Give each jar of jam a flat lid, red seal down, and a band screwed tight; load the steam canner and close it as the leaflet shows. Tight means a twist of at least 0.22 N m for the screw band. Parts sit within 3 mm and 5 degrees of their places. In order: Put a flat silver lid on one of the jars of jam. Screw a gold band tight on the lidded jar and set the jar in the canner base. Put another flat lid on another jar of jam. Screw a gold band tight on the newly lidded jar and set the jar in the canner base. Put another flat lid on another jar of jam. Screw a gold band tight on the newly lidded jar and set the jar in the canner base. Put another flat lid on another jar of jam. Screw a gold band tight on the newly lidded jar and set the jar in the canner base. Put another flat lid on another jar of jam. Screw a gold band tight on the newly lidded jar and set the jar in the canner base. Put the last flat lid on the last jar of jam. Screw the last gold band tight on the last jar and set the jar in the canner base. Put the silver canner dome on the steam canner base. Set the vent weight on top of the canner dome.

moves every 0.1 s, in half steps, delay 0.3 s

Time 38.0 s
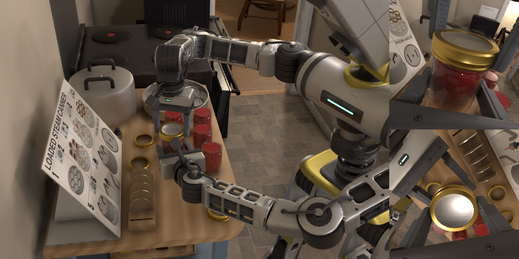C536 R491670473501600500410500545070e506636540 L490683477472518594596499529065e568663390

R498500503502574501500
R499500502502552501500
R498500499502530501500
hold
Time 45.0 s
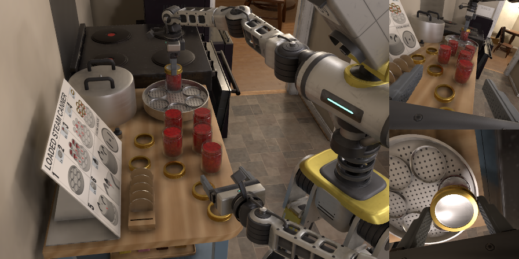C536 R487698617499600499489501599070e544632574 L523683448468517593595501532094e597663353

hold
R502496501
R500480500
R499462497
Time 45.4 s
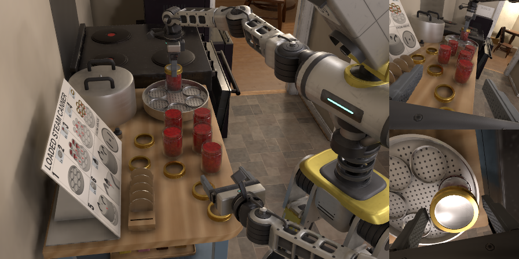C536 R487699617499600499489501599084e544632574 L523683448468517593595501532094e597663353

R499454476e526492511
R496458449
R493476416503494499500 L500500500
R491494392506488499500
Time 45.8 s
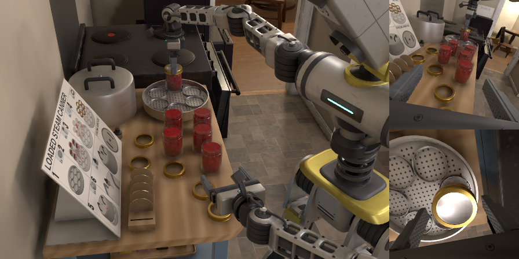C536 R487694616499600499489501599083e547630575 L523683448468517593595501532094e598663354

R489500376507482500500
R491502373509476501500e518496504
R491504373512470500500
R488504373513464498500
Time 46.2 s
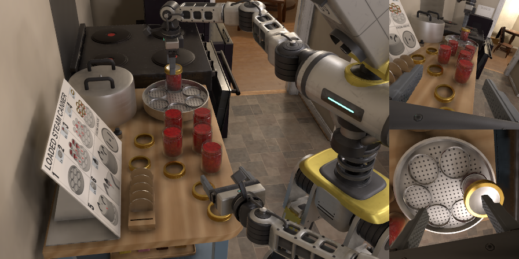C536 R485689597499600502483498598083e556627578 L523683448468517593595501532094e598663354

R486504374514462497500
R487502375515462495500
R487502375516462493500
R487502375516462493500
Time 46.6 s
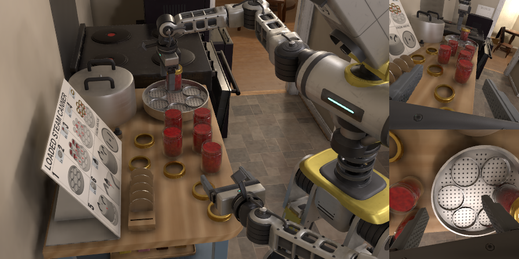C536 R483690570498599512460488591083e553626577 L523683448469517593595501532094e597663354

R488500373514464492500
R490500374514464492500
R489502376515464491500
R489504376516464489500
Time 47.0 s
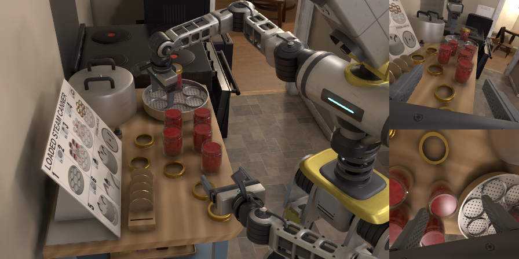C536 R480690543497597523436481575083e537629571 L523683448468517593595501532094e597663354

R487504375516464489500e405532409
R487502375516464489500e413526397
R488500373517464487500e419518383
R491502373517466484500e431502378
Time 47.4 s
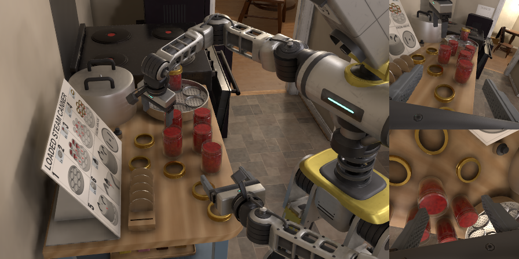C536 R477690517497594533418479553083e517636555 L523683448468517593595501532094e597663354

R491500373517466484500e442480368
R490500374517466484500e455460360
R490502374515466483500e470450350 Le498500499
R490506374515468483500e489450341
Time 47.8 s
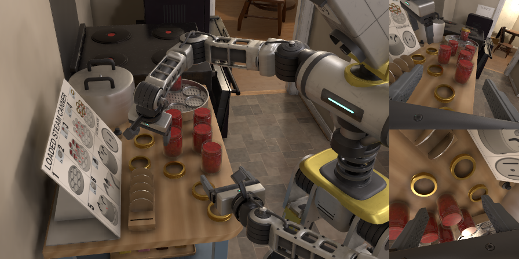C536 R475691490497590544405483527083e502637529 L523683448468517593595501532094e598663354

R490522379514472485500e507476343
R489540388510478487500e521514351
R492556413505484491500
R494560440503490495500
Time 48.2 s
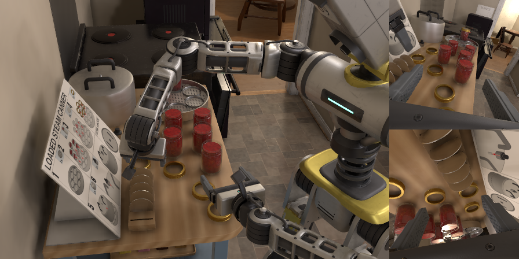C536 R472692463496584554400494502083e498628496 L523683448469517593595501532094e597663354

R496552465
R498540480500498500500
R499528490
R500518493
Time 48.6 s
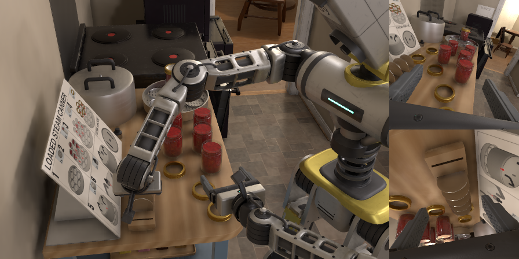C536 R470702446496582557400500492083e504637476 L523683448468517593595501532094e597663354

hold
hold
hold
R498512511
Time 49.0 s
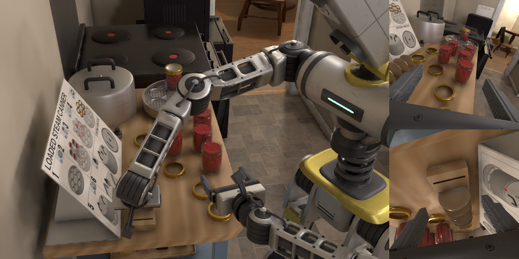C536 R470708444495582557400500492083e506640473 L523683448468517593595501532094e597663354

R497526520
R498534527
R498536529
R499532525
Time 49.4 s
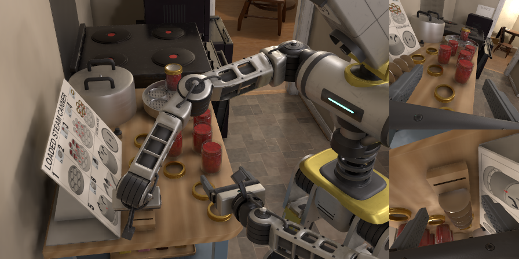C536 R470709445495582557400500492083e505641474 L523683448468517593595501532094e597663354

R499526521
R499518513
R499512509
R500506504
